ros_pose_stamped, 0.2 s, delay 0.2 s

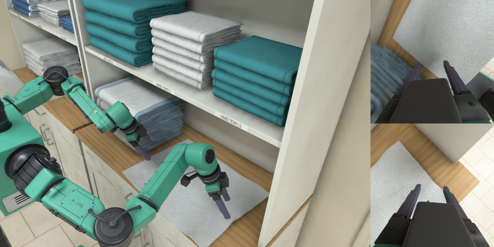R 496 -505 81, 28 -28 -92, -77 -64 -4, 60. L 494 -107 80, 42 -14 -90, -76 -60 -26, 60. Camera -37 -865 810, 58 60 -55, 72 -69 0
right_pose: {position: {x: 0.4964, y: -0.5054, z: 0.0814}, orientation: {x: 0.884, y: -0.422, z: 0.190, w: 0.066}}
right_gripper: {position: 0.0597}
left_pose: {position: {x: 0.4943, y: -0.1069, z: 0.0801}, orientation: {x: -0.866, y: 0.446, z: -0.224, w: 0.035}}
left_gripper: {position: 0.0598}

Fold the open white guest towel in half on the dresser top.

right_pose: {position: {x: 0.4266, y: -0.5074, z: 0.0662}, orientation: {x: 0.785, y: -0.616, z: 0.061, w: 0.021}}
left_pose: {position: {x: 0.4309, y: -0.0945, z: 0.0656}, orientation: {x: -0.807, y: 0.586, z: -0.072, w: 0.013}}
